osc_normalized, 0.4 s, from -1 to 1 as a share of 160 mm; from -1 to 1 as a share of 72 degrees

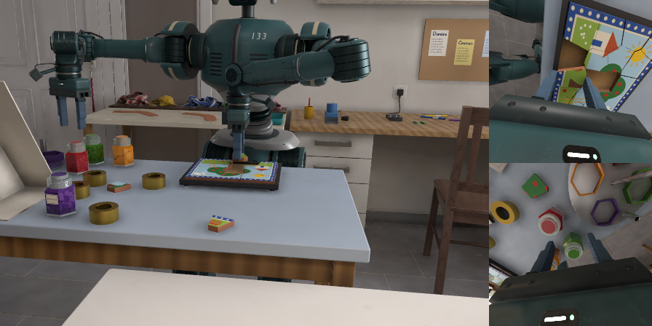R 369 -389 124, 0 0 -100, -24 -97 0, 61. L 251 48 54, 0 1 -100, 98 18 0, 50. Base. Camera 1349 394 343, -92 -28 -27, -29 96 2

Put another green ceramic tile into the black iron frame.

[0.000, 0.000, 0.000, 0.000, 0.000, 0.000, -0.11, -0.006, 0.005, -0.009, 0.000, 0.000, -0.004, 0.19, 0.000, 0.000, 0.000]
